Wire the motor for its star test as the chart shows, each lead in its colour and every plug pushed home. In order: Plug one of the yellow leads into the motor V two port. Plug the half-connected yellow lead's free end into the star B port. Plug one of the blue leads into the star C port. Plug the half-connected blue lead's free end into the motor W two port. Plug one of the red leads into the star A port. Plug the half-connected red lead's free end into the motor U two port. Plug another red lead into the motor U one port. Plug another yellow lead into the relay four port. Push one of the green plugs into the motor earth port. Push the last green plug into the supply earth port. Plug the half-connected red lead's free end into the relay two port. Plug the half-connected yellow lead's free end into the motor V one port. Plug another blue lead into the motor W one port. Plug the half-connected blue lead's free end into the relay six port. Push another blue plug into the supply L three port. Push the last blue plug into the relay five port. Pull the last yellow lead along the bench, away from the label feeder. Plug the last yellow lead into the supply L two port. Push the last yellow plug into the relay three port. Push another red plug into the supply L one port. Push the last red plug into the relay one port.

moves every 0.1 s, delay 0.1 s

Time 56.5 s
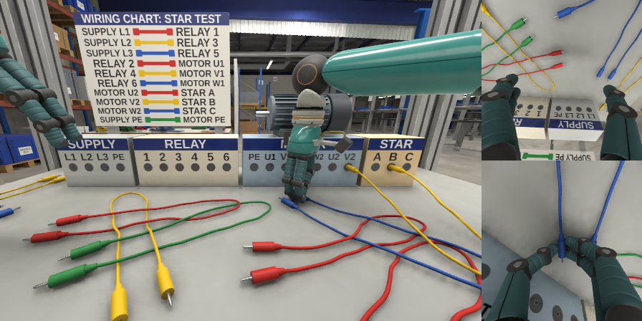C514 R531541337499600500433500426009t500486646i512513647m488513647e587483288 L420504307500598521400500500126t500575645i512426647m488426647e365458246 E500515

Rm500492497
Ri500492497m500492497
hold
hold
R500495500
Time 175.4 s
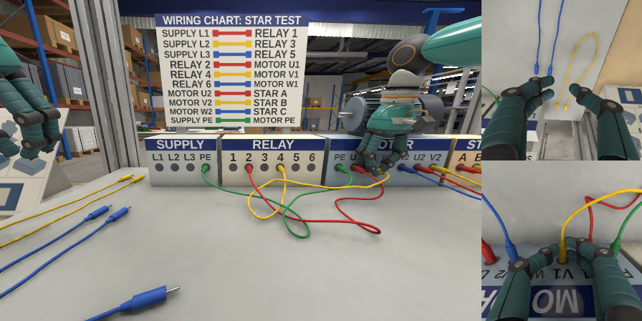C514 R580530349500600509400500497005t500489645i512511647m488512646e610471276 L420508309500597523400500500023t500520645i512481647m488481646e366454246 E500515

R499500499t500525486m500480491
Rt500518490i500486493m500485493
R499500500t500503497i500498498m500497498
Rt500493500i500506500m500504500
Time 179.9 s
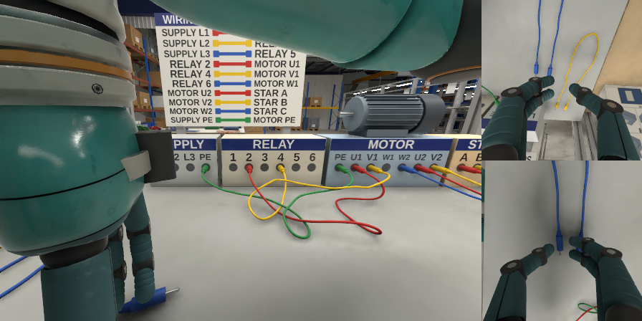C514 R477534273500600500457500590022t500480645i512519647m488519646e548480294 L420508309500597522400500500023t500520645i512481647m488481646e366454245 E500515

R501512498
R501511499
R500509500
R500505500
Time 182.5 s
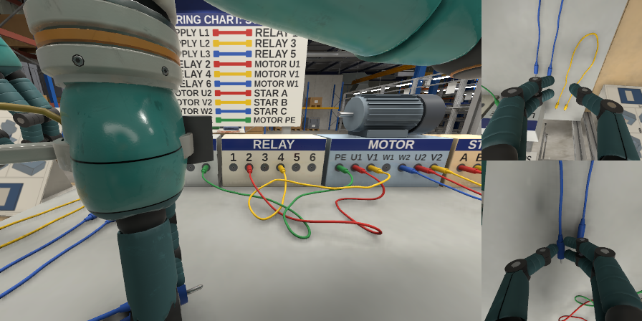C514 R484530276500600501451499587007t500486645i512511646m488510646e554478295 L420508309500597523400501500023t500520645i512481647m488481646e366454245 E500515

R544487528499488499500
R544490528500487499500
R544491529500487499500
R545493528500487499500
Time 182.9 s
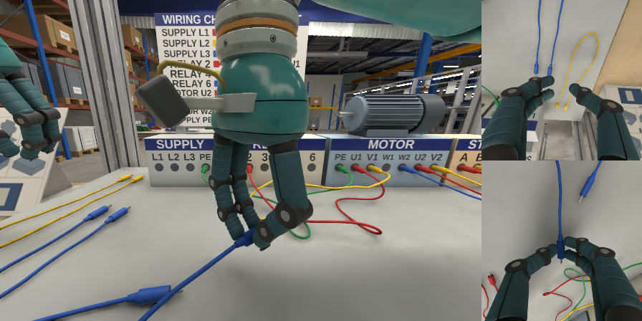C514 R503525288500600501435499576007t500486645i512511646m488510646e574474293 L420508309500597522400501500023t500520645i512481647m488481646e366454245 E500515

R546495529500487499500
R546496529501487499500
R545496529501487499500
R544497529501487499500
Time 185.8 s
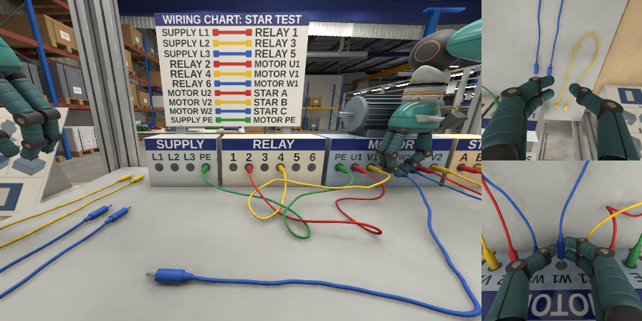C514 R590529345499600505400500498006t500487645i512511647m488510646e614471272 L420508309500597522400500500023t500520645i512481647m488481646e366454245 E500515

R500500504
R500500505
R500499506
R500499506
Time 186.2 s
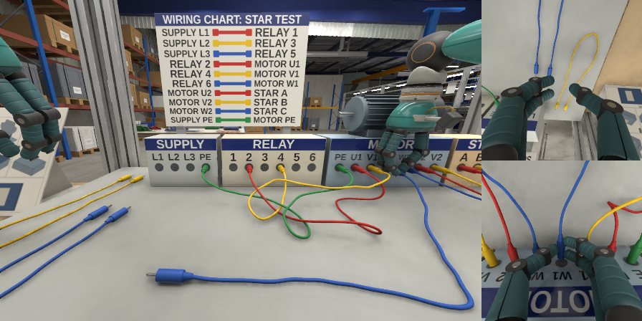C514 R590529347499600505400499498006t500487645i512511647m488510646e612471273 L420508309500597522400500500023t500520645i512481647m488481646e366454246 E500515

hold
hold
hold
R500500500t500507497i500494498m500494498
R501500498t500501500i500499500m500499500
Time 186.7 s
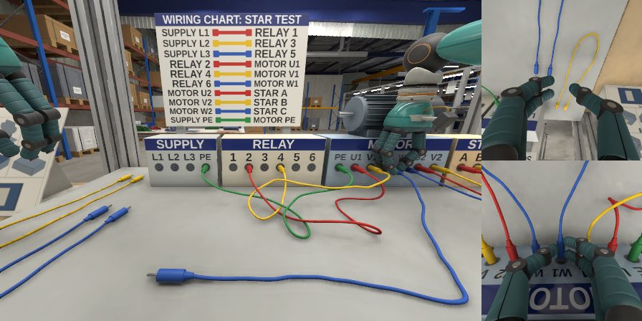C514 R590529348499600505400499498006t500487645i512511647m488510646e611471274 L420508309500597522400500500023t500520645i512481647m488481646e366454246 E500515

R501502496505500499500t500498500i500502500m500502500
R501504493509499499500t500497500i500503500m500503500
R501504494
R501502497502500501500
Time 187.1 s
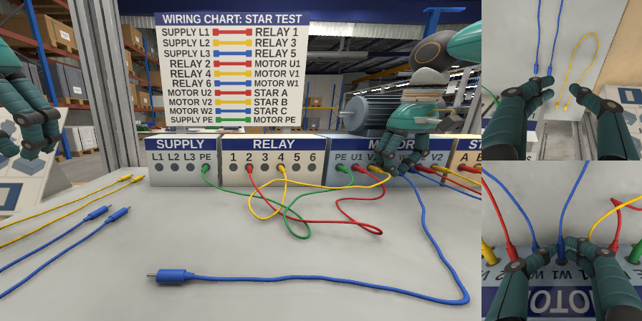C514 R590530346500599512400501497011t500485645i512512647m488512647e615471270 L420508309500597522400501500023t500520645i512481647m488481646e366454245 E500515

Rt500501500
R500500500500500500500
Rt500503501i500495500m500495500
R500499501t500504501i500494500
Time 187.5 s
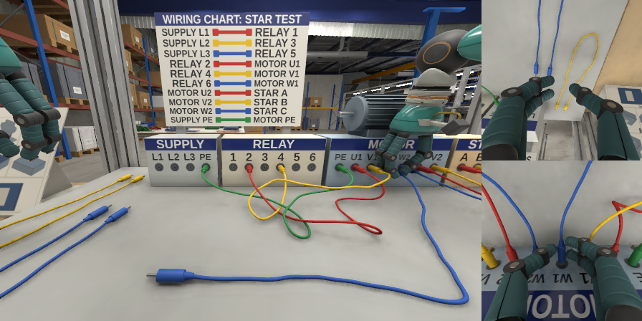C514 R590530346500599513400500497012t500484645i512514647m488514647e617471269 L420508309500597522400500500023t500520645i512481647m488481646e366454245 E500515

R500499501500499500500t500504500m500497500
Rt500500499i500494499m500500499
R501500501t500511495i500492496m500491496
R500499501498500500500t500520490i500486493m500483493
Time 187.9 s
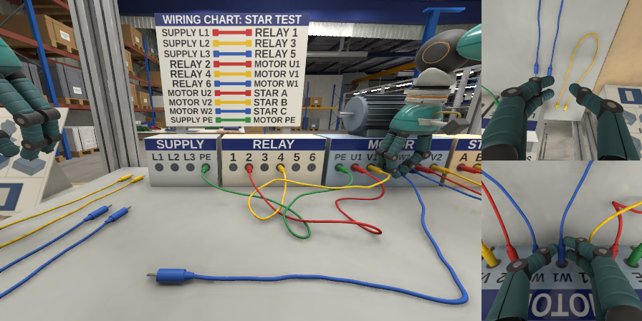C514 R590530346500599513400500496009t500485646i512510647m488512648e617471269 L420508309500597522400500500023t500520645i512481647m488481646e366454245 E500515

R500498502497500500500t500528485i500481490m500478490
R500499503i500481490
R500500504
R500500505t500525486
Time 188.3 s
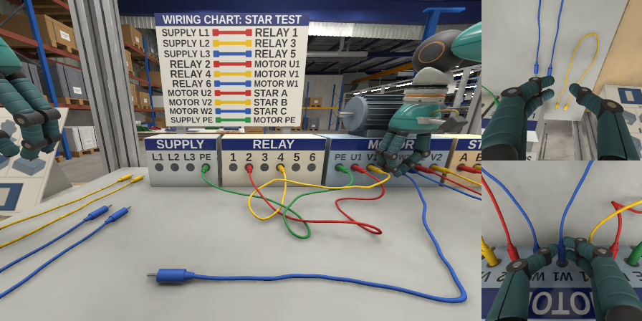C514 R590530346500599510400500496005t500488645i512509646m488511647e615471270 L420508309500597522400500500023t500520645i512481647m488481646e366454246 E500515

R500499506
R500499507
R500500508
R499500509
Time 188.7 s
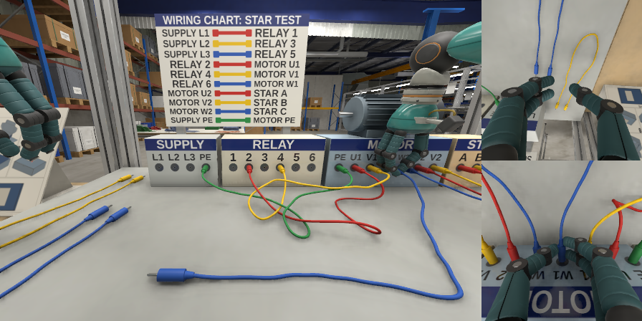C514 R590530347500600510400500496005t500488645i512509646m488511647e614471272 L420508309500597523400500500023t500520645i512481647m488481646e366454246 E500515

R500500508
R500499507
hold
hold
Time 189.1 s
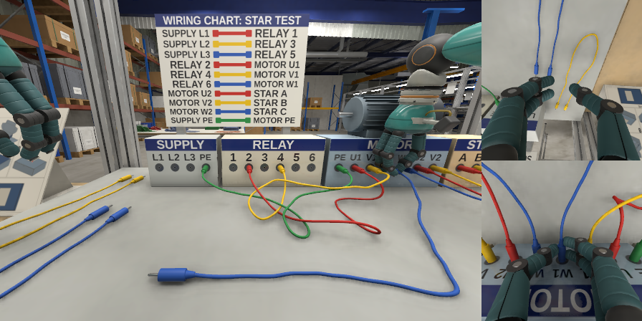C514 R590530349500600509400500496005t500488645i512509646m488511647e613472273 L420508309500597523400500500023t500520645i512481647m488481646e366454246 E500515

R500500503 L512504498498491500500
R500500499t500524487 L525507494497481500500
R500500499t500518491i500487493m500485493 L536510491496473500500
R500498499t500504498i500499498m500497498 L543512487495468500500e524509542
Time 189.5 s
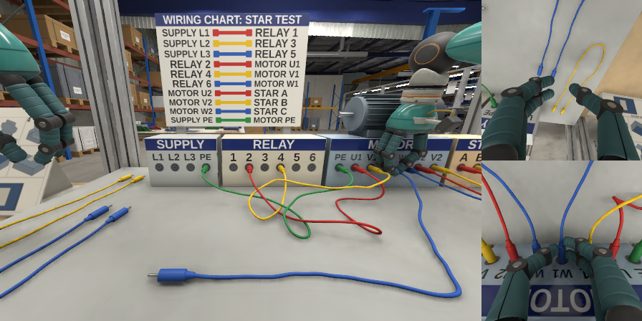C514 R590530348500599511400500496005t500488645i512509646m488511647e614472271 L427510307497598520402500481023t500520645i512481647m488481646e368455250 E500515

R500489498t500495501i500508500m500505500 L546513485495465499500
R499479495500501500500i500506501 L546513485495463498500
R494473485501501500500t500491501i500509501m500508500 L545514485495463497500
R489474473502501500500t500494500i500506500m500505500 L545514485496464497500
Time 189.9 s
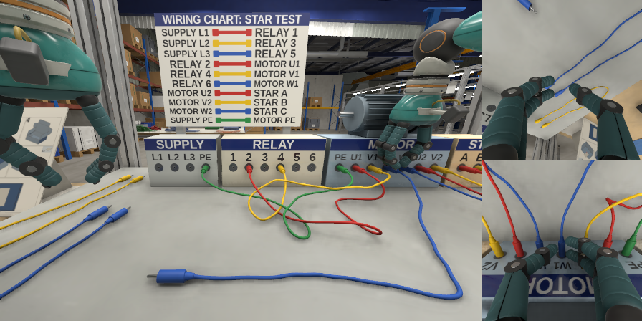C514 R590524346500599511400500497013t500484645i512515647m488515647e615470271 L446516301492599509424499435023t500520645i512481647m488481646e380460268 E500515

R486478464503501501500t500497500i500503500e521483474 L544514485497464496500
R485482460503501501500i500501500 L544515485498464496500
R484485459503501501500 L544516486499465495500e530511521
R484486459503501501500 L541517487499467495500
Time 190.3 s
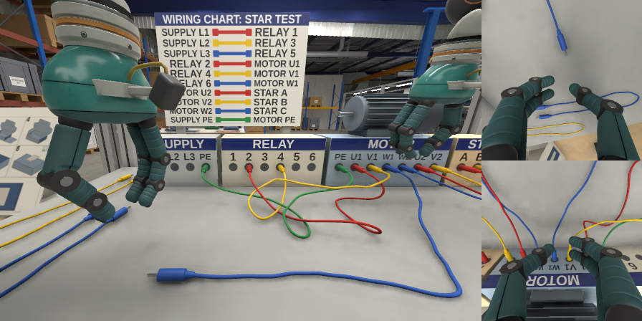C514 R584514331500599516400501498022t500480646i512519647m488519647e623463261 L466522294495600501467499406023t500520645i512481647m488481646e394466281 E500515

R484487458503501501500 L531516489499474496500
R484488460502501501500 L520513493500483498500
R487492468502501501500 L509507497500492499500
R491495478 L503503499500497499500
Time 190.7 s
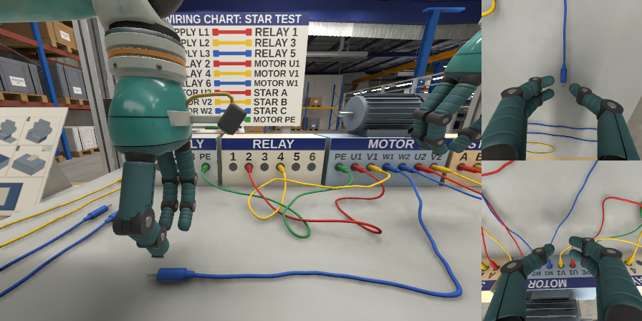C514 R577509314500598521400500500022t500480646i512519647m488519647e629457250 L478528291499600499500499400023t500520645i512481647m488481646e404470287 E500515

R495497489
R498499497
hold
hold
L500505499
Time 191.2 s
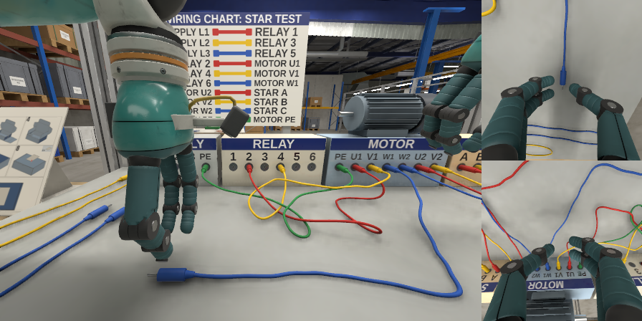C514 R576508310500598522400500500022t500480646i512519647m488519647e630455246 L478528290500600499501499400023t500520645i512481647m488481646e404471287 E500515

L500511498
L500516498
L500516498501501500500
L500517498
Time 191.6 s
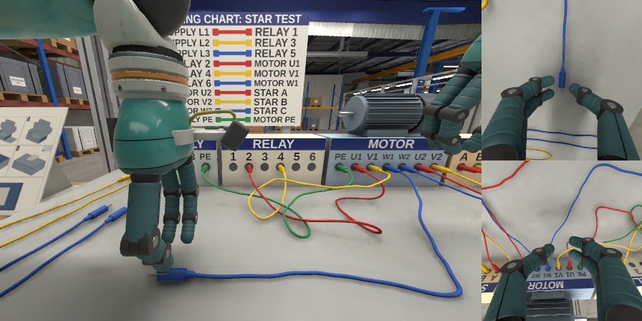C514 R576508310500598522400500500022t500480646i512519647m488519647e630455246 L478533290500600499501499400023t500520645i512481647m488481646e404473287 E500515

L500516499
L500512500
L500508500
hold
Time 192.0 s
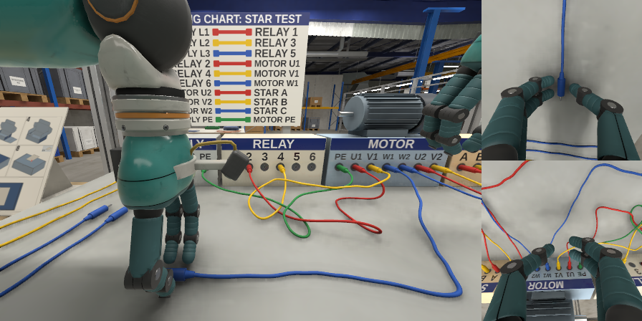C514 R576508310500598522400500500022t500480646i512519647m488519647e630455246 L478539289500600500500500400023t500520645i512481647m488481646e404477287 E500515

hold
R500500500
hold
Lt500496500i500504500m500504500
Lt500495500
Li500505500m500504500
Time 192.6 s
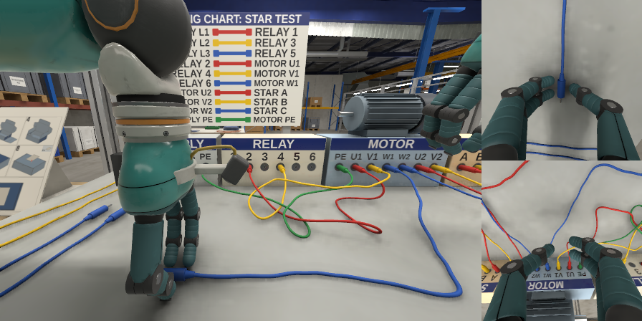C514 R576508310500598522400500500022t500480646i512519647m488519647e630455246 L478540289500600500500500400020t500519645i512482646m488482646e404478287 E500515

Lt500495500i500505500m500504500
Lt500495500i500504500m500504500
Li500504500m500504500
Lt500501500i500500501m500505500
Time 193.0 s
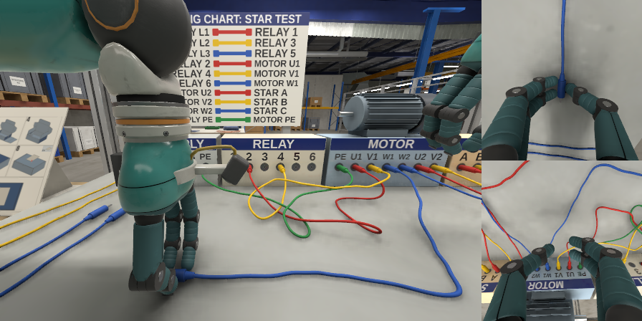C514 R576508310500598522400500500022t500480646i512519647m488519647e630455246 L478540289500600500500500400010t500514646i512486647m488486647e404478287 E500515

Lt500498499i500502499m500502499
Lt500493497i500505498m500504498
Lt500488495i500507497m500506497
hold
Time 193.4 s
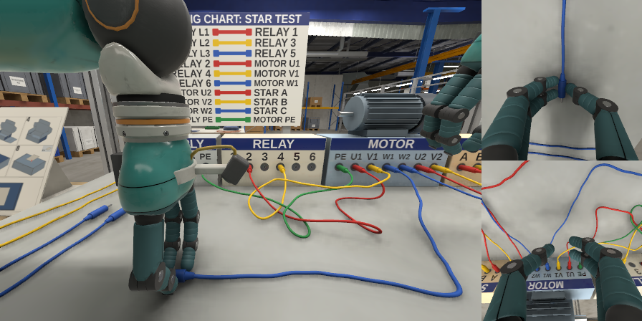C514 R576508310500598522400500500022t500480646i512519647m488519647e630455246 L478540289500600500500500400009t500513645i512488646m488488646e404478287 E500515

L500500500i500507497m500507497
L500495500
L500486500
L500472500
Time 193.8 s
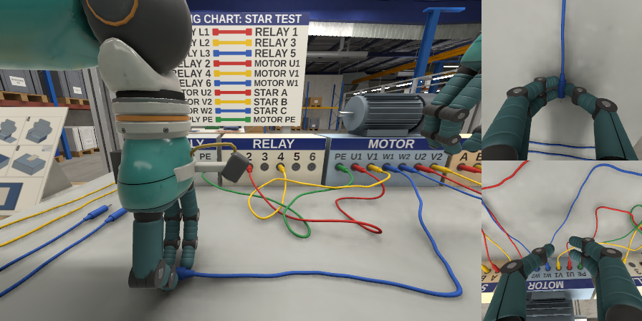C514 R576508310500598522400500500022t500480646i512519647m488519647e630455246 L478538289500600500500500400008t500512645i512488646m488488646e404477287 E500515

L500463500
L500465501
L500473500
L500485500499500500500
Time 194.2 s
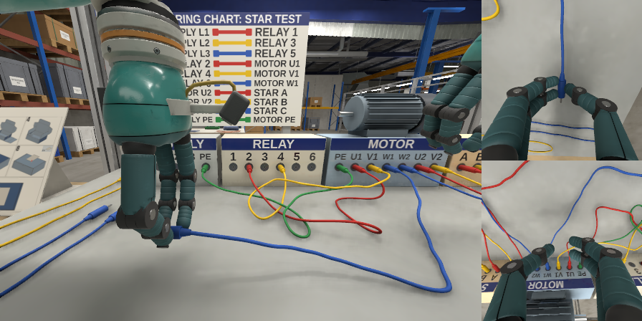C514 R576508310500598522400500500022t500480646i512519647m488519647e630455246 L478524289500600500500500400007t500512645i512488646m488488646e404470287 E500515

hold
hold
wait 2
B500499500
B500496500
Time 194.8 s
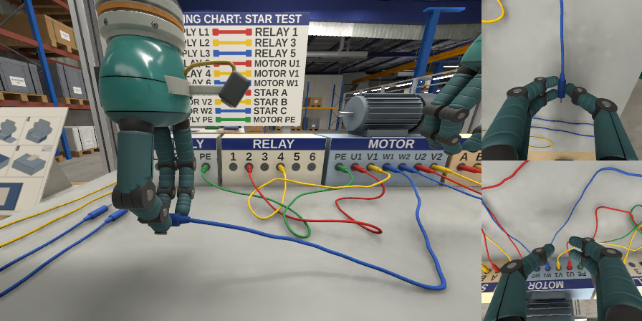C514 R576508310500598522400500500022t500480646i512519647m488519647e630455246 L478522289500600500500500400007t500512645i512488646m488488646e404468287 E500515

L500500500 B500492500
B500486500
B500479500
B500474500
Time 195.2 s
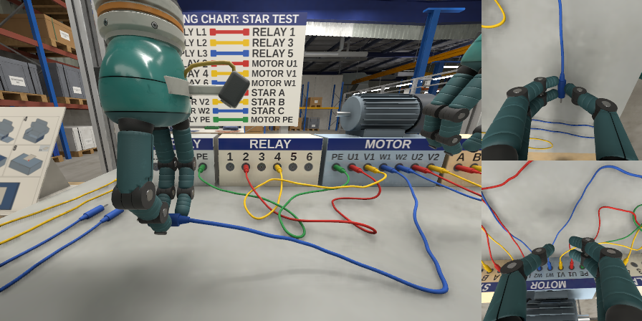C514 R576508310500598522400500500022t500480646i512519647m488519647e630455246 L478522289500600500500500400007t500512645i512488646m488488646e404468287 E500515

B499470501
B499467501
B500466501
B500465500
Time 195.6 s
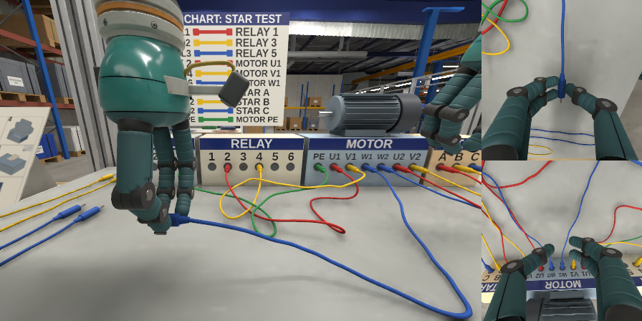C514 R576508310500598522400500500022t500480646i512519647m488519647e630455246 L478522289500600500500500400007t500512645i512488646m488488646e404468287 E500515

B500465500
B499465500
B499468501
B500472501
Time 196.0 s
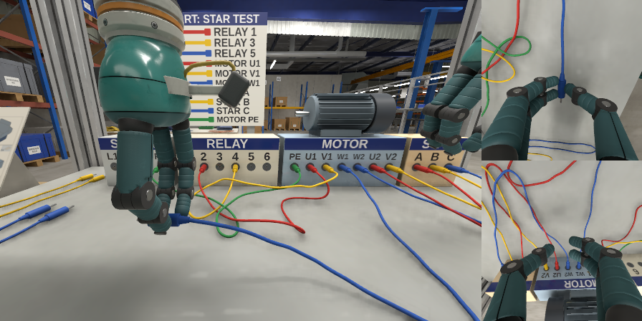C514 R576508310500598522400500500022t500480646i512519647m488519647e630455246 L478522289500600500500500400007t500512645i512488646m488488646e404468287 E500515

B500476500
B500480500
B500486500
B500492500
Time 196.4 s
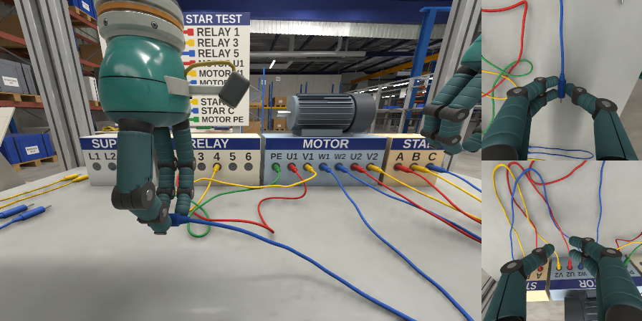C514 R576508310500598522400500500022t500480646i512519647m488519647e630455246 L478522289500600500500500400007t500512645i512488646m488488646e404468287 E500515

hold
hold
hold
hold
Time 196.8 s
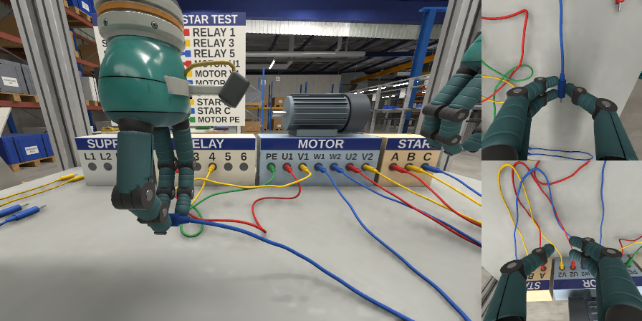C514 R576508310500598522400500500022t500480646i512519647m488519647e630455246 L478522289500600500500500400007t500512645i512488646m488488646e404468287 E500515

hold
L505495512500510500500
L509490525500520500500
L514490536500529501500
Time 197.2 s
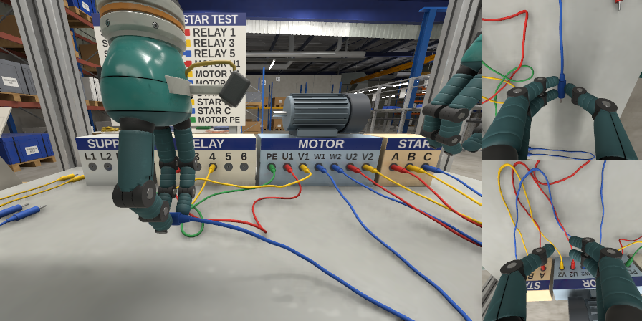C514 R576508310500598522400500500022t500480646i512519647m488519647e630455246 L479521291500600500495500400007t500512645i512488646m488488646e405467288 E500515

L516494541501534501500
L517498544501536501500
L517499544501536501500
L517501543501536500500
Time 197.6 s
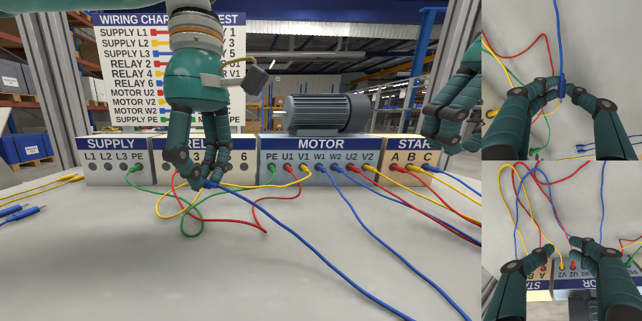C514 R576508310500598522400500500022t500480646i512519647m488519647e630455246 L485518308498600500450499413007t500512645i512488646m488488646e414467291 E500515

L517503544502536500500
L516505544502536500500
L517506543502536500500
L517511543502536500500
